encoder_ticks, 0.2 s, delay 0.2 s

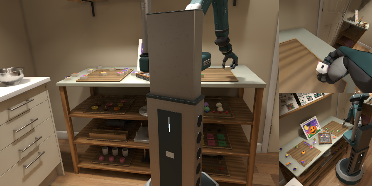R joints 16 32 135 -26 44, 516 -94 80, 27 36 -89, 65 -76 -11, 32, tips 15 22 124, 21 69 125, 5 70 125. Torso joints 718. Base. Camera -1020 -471 402, 76 57 -31, 58 -81 -6
2228,2414,3582,1754,2546,32,15,22,124,21,69,125,5,70,125,718,0,0,2048

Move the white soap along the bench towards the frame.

2087,2358,3640,1775,2456,17,16,30,122,21,65,125,5,66,124,718,0,0,2048
